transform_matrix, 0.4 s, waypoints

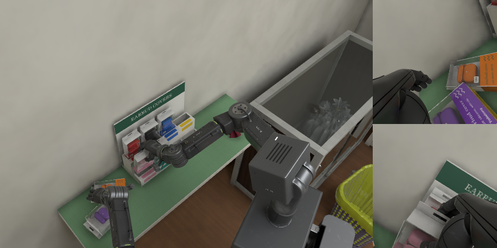R 618 -159 1043, 42 8 -90, 87 -32 38, 26, tips 13 19 104, 18 57 105, 3 58 105, -11 58 102, -23 59 92. L 655 67 968, 1 4 -100, -99 13 0, 81, tips 12 20 98, 17 -98 99, 3 -98 100, -10 -99 97, -24 -96 79. Base. Camera 93 479 2207, 30 -57 -76, -87 -49 3
right matrix: 0.258 0.869 0.422 0.618 0.944 -0.320 0.081 -0.159 0.205 0.378 -0.903 1.043; gripper: 0.026; thumb: 0.013 0.019 0.104; index: 0.018 0.057 0.105; middle: 0.003 0.058 0.105; ring: -0.011 0.058 0.102; little: -0.023 0.059 0.092
left matrix: -0.127 -0.992 0.006 0.655 -0.991 0.128 0.036 0.067 -0.037 -0.001 -0.999 0.968; gripper: 0.081; thumb: 0.012 0.020 0.098; index: 0.017 -0.098 0.099; middle: 0.003 -0.098 0.100; ring: -0.010 -0.099 0.097; little: -0.024 -0.096 0.079
base: 0.000 0.000 0.000

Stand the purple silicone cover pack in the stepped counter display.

right matrix: 0.247 0.885 0.395 0.621 0.949 -0.304 0.087 -0.164 0.197 0.353 -0.915 1.038; gripper: 0.011; thumb: 0.012 0.039 0.098; index: 0.017 0.045 0.102; middle: 0.003 0.053 0.103; ring: -0.010 0.055 0.101; little: -0.023 0.058 0.092
left matrix: -0.121 -0.993 0.004 0.655 -0.992 0.121 0.033 0.068 -0.033 0.000 -0.999 0.948
